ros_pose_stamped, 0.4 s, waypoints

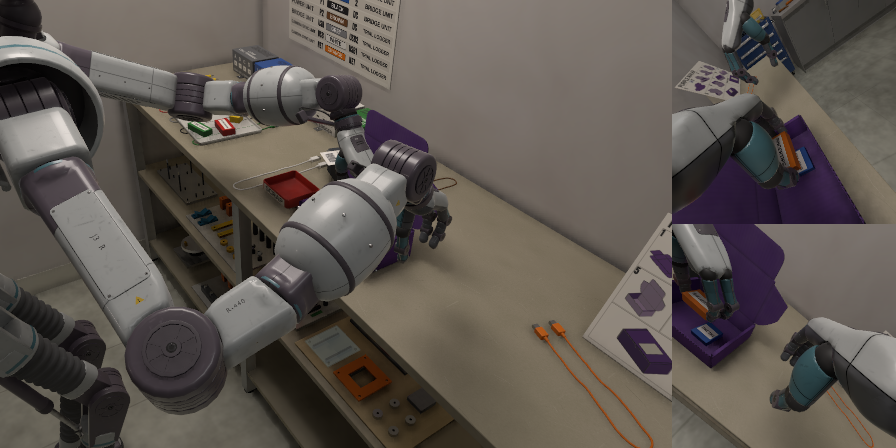R 635 -551 1031, 0 0 -100, 98 21 0, 60, tips 22 18 153, 29 98 155, 6 98 155. L 668 -309 984, -1 1 -100, 1 100 1, 67, tips 21 -15 153, 30 -102 155, 6 -102 154. Base. Camera -47 -1167 1697, 50 65 -57, 81 -58 6
right_pose: {position: {x: 0.6351, y: -0.5506, z: 1.0307}, orientation: {x: 0.630, y: 0.776, z: 0.002, w: 0.001}}
right_gripper: {position: 0.0598}
right_thumb: {thumb_x: 0.0215, thumb_y: 0.0181, thumb_z: 0.1533}
right_index: {index_x: 0.0294, index_y: 0.0980, index_z: 0.1549}
right_middle: {middle_x: 0.0057, middle_y: 0.0985, middle_z: 0.1550}
left_pose: {position: {x: 0.6677, y: -0.3089, z: 0.9837}, orientation: {x: -0.007, y: -1.000, z: -0.003, w: 0.004}}
left_gripper: {position: 0.0667}
left_thumb: {thumb_x: 0.0213, thumb_y: -0.0149, thumb_z: 0.1534}
left_index: {index_x: 0.0300, index_y: -0.1015, index_z: 0.1546}
left_middle: {middle_x: 0.0057, middle_y: -0.1024, middle_z: 0.1540}
base: {forward: 0.0000, left: 0.0000, turn_left: 0.000}

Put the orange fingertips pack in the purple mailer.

right_pose: {position: {x: 0.6350, y: -0.5497, z: 1.0310}, orientation: {x: 0.630, y: 0.776, z: 0.003, w: 0.001}}
right_thumb: {thumb_x: 0.0215, thumb_y: 0.0177, thumb_z: 0.1533}
right_index: {index_x: 0.0294, index_y: 0.0974, index_z: 0.1549}
right_middle: {middle_x: 0.0056, middle_y: 0.0983, middle_z: 0.1549}
left_pose: {position: {x: 0.6691, y: -0.3134, z: 0.9687}, orientation: {x: -0.008, y: -1.000, z: 0.001, w: 0.000}}
left_gripper: {position: 0.0517}
left_thumb: {thumb_x: 0.0222, thumb_y: -0.0332, thumb_z: 0.1514}
left_index: {index_x: 0.0298, index_y: -0.0889, index_z: 0.1536}
left_middle: {middle_x: 0.0058, middle_y: -0.0959, middle_z: 0.1532}
base: {forward: -0.0001, left: -0.0001, turn_left: 0.000}
